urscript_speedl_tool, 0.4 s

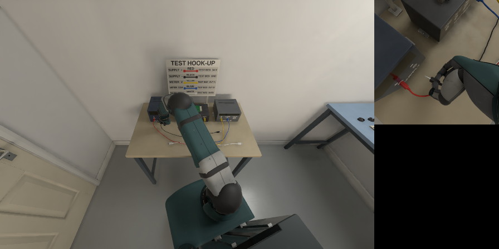R -217 769 667, -71 68 21, 71 69 15, 1, tips 18 35 106, 18 56 108, 6 45 63. Base. Head -20 50. Camera 840, 0 76 65, 100 0 0

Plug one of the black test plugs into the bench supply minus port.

speedl(in_tool([0.056, 0.039, 0.073, -0.06, 0.12, 0.30]), a=5)
rq_move(255)
set_thumb([0.000, 0.000, 0.000])
set_index([0.000, 0.000, 0.000])
set_middle([0.000, 0.000, 0.000])
set_base([0.000, 0.000, 0.000])
set_head([0.00, 0.00])
